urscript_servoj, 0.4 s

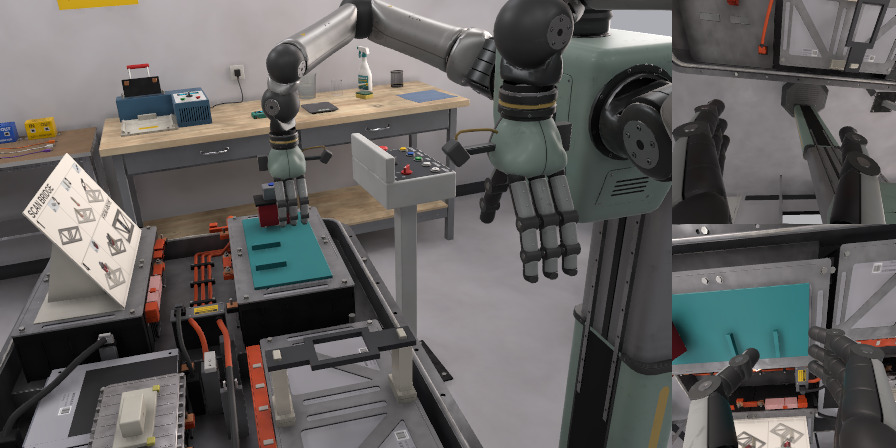R joints 120 51 -124 108 -75 14 54, 507 -310 262, 0 0 -100, 1 100 0, 57, tips 0 -38 145, 23 36 147, 0 36 147, -23 36 147. L joints 164 60 -123 143 -84 48 -104, 309 274 436, 0 -1 -100, 0 -100 1, 126, tips 0 76 145, 23 -74 147, 0 -74 147, -23 -74 147. Torso joints 918. Base. Camera 637 835 741, -18 -90 -41, -97 22 -6
servoj([2.0963, 0.8883, -2.1634, 1.8847, -1.3014, 0.2519, 0.9397]) # right
rq_move(141) # right
set_thumb([0.000, -0.038, 0.145]) # right
set_index([0.023, 0.036, 0.147]) # right
set_middle([0.000, 0.036, 0.147]) # right
set_ring([-0.023, 0.036, 0.147]) # right
servoj([2.8693, 1.0391, -2.1427, 2.4996, -1.4694, 0.8295, -1.8212]) # left
rq_move(0) # left
set_thumb([0.000, 0.076, 0.145]) # left
set_index([0.023, -0.074, 0.147]) # left
set_middle([0.000, -0.074, 0.147]) # left
set_ring([-0.023, -0.074, 0.147]) # left
set_torso([0.918])
set_base([0.000, 0.000, 0.0000])

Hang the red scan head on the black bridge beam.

servoj([2.1682, 1.0253, -2.2591, 1.7221, -1.3660, 0.2653, 0.6247]) # right
servoj([2.8684, 1.0376, -2.1430, 2.4986, -1.4692, 0.8287, -1.8215]) # left
set_base([0.000, 0.000, -0.0002])
